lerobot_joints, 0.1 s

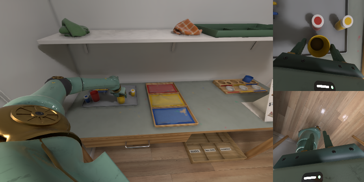R joints 40 59 -49 127 102 -119 97, 361 -271 143, 5 0 -100, 0 -100 0, 30. L joints 49 69 -66 77 75 -57 62, 498 567 70, 37 21 -90, 50 -87 0, 80. Torso joints 380. Base. Head 41 39. Camera 116 57 628, 58 51 -63, 66 -75 0
{"right_j1.pos": 40.3, "right_j2.pos": 58.7, "right_j3.pos": -49.2, "right_j4.pos": 127.4, "right_j5.pos": 102.1, "right_j6.pos": -118.9, "right_j7.pos": 96.9, "right_grip.pos": 27, "left_j1.pos": 49.2, "left_j2.pos": 69.4, "left_j3.pos": -65.7, "left_j4.pos": 77.1, "left_j5.pos": 74.9, "left_j6.pos": -56.9, "left_j7.pos": 61.8, "left_grip.pos": 73, "t1.pos": 379.9, "forward.pos": 0.0, "left.pos": 0.0, "turn_left.pos": 0.0, "pan.pos": 41.4, "tilt.pos": 39.1}

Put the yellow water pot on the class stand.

{"right_j1.pos": 40.3, "right_j2.pos": 58.7, "right_j3.pos": -49.2, "right_j4.pos": 127.4, "right_j5.pos": 102.1, "right_j6.pos": -118.9, "right_j7.pos": 96.9, "right_grip.pos": 27, "left_j1.pos": 49.2, "left_j2.pos": 69.4, "left_j3.pos": -65.6, "left_j4.pos": 77.1, "left_j5.pos": 75.0, "left_j6.pos": -57.0, "left_j7.pos": 61.7, "left_grip.pos": 68, "t1.pos": 379.9, "forward.pos": 0.0, "left.pos": 0.0, "turn_left.pos": 0.0, "pan.pos": 41.3, "tilt.pos": 39.1}
